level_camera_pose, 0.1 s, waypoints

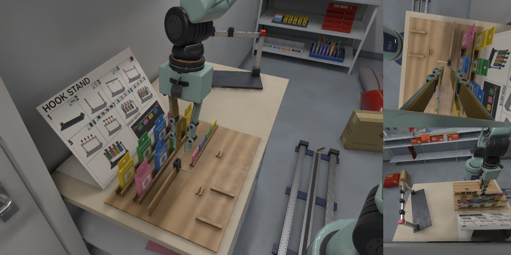R -20 557 595, -5 99 -11, -90 0 43, 25. Base. Camera 1529, 1 64 76, 100 -1 0
R495639399495599489410500543025 B500500500

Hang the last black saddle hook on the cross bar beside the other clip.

R491643394494599487409500542025
